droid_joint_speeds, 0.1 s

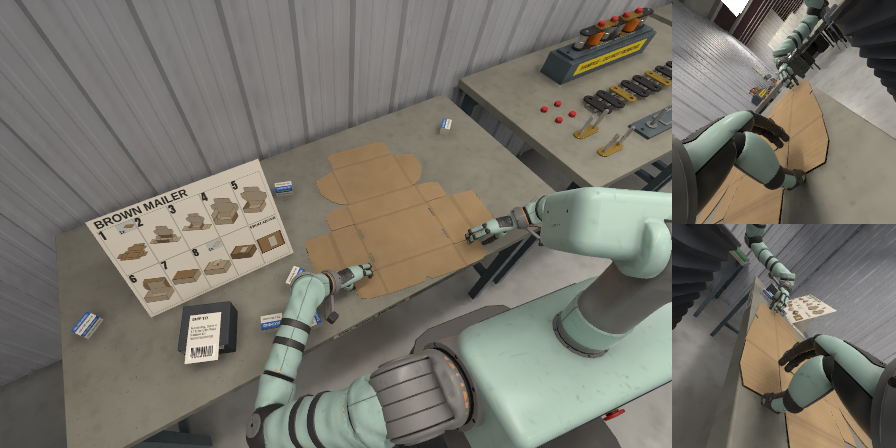R joints 7 54 -14 113 117 -64 -45, 377 -207 22, 10 36 -93, 25 89 38, 43, tips 13 12 104, 18 67 105, 4 67 105. L joints 12 52 -21 115 111 -59 -40, 380 167 22, 10 -36 -93, -23 90 -38, 43, tips 12 -12 104, 18 -67 105, 4 -67 105. Torso joints 232. Base. Camera 26 354 896, 53 -18 -83, -35 -94 -2

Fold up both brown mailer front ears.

[0.07, -0.06, -0.09, 0.02, -0.13, 0.05, 0.09, 0.46, 0.000, 0.000, 0.000, 0.000, 0.000, 0.000, 0.000, 0.000, 0.000, 0.08, -0.05, -0.09, 0.04, -0.14, 0.04, 0.14, 0.45, 0.000, 0.000, 0.000, 0.000, 0.000, 0.000, 0.000, 0.000, 0.000, -0.001, 0.000, 0.000, 0.00]
